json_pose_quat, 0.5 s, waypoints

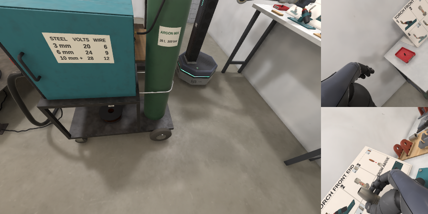R 569 -325 1036, 86 51 1, 51 -86 -2, 22, tips 18 28 124, 24 64 126, 6 65 126, -10 43 56, -22 42 51. L 439 203 1231, 0 0 -100, -99 17 0, 96, tips 15 12 123, 21 -106 124, 4 -106 125, -13 -107 122, -28 -104 102. Base. Camera -824 -1504 1193, 17 60 -78, 98 -13 12
{"right": {"position": [0.569, -0.325, 1.036], "rotation": [0.194, -0.680, -0.177, -0.685], "gripper": 0.022, "thumb": [0.018, 0.028, 0.124], "index": [0.024, 0.064, 0.126], "middle": [0.006, 0.065, 0.126], "ring": [-0.010, 0.043, 0.056], "little": [-0.022, 0.042, 0.051]}, "left": {"position": [0.439, 0.203, 1.231], "rotation": [0.001, 0.645, -0.764, 0.001], "gripper": 0.096, "thumb": [0.015, 0.012, 0.123], "index": [0.021, -0.106, 0.124], "middle": [0.004, -0.106, 0.125], "ring": [-0.013, -0.107, 0.122], "little": [-0.028, -0.104, 0.102]}, "base": [0.000, 0.000, 0.000]}

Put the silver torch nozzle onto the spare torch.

{"right": {"position": [0.570, -0.325, 1.033], "rotation": [0.194, -0.682, -0.177, -0.682], "gripper": 0.025, "thumb": [0.018, 0.026, 0.124], "index": [0.024, 0.067, 0.126], "middle": [0.007, 0.067, 0.126]}, "left": {"position": [0.440, 0.203, 1.231]}}
